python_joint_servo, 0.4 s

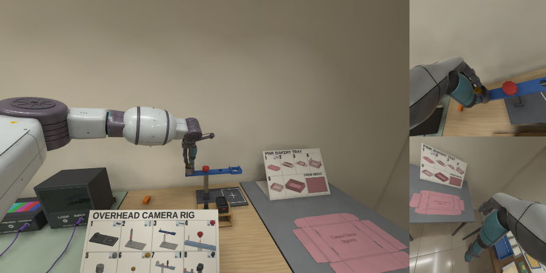R joints 35 94 14 101 91 -75 13, 618 -607 1246, 0 0 -100, 100 0 0, 119, tips 21 -13 152, 30 130 154, 6 130 155. L joints 143 53 -122 96 67 -78 92, 817 402 1077, 0 0 -100, -69 -73 0, 18, tips 21 -38 153, 31 -77 155, 6 -76 154. Torso joints 449. Base. Head 25 17. Camera 215 39 1451, 87 40 -30, 42 -91 0
right.servo_j([0.616, 1.649, 0.238, 1.768, 1.593, -1.311, 0.223])
right.gripper.move(0.119)
right.move_thumb(0.021, -0.013, 0.152)
right.move_index(0.030, 0.130, 0.154)
right.move_middle(0.006, 0.130, 0.155)
left.servo_j([2.495, 0.917, -2.124, 1.683, 1.176, -1.359, 1.612])
left.gripper.move(0.018)
left.move_thumb(0.021, -0.038, 0.153)
left.move_index(0.031, -0.077, 0.155)
left.move_middle(0.006, -0.076, 0.154)
torso.move(0.449)
base.move(0.000, 0.000, 0.000)
head.move(0.428, 0.302)

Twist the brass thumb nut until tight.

right.servo_j([0.611, 1.655, 0.238, 1.766, 1.596, -1.306, 0.221])
left.servo_j([2.495, 1.071, -2.098, 1.703, 1.305, -0.935, 0.845])
left.gripper.move(0.002)
left.move_thumb(0.023, -0.058, 0.147)
left.move_index(0.030, -0.062, 0.150)
left.move_middle(0.006, -0.070, 0.152)
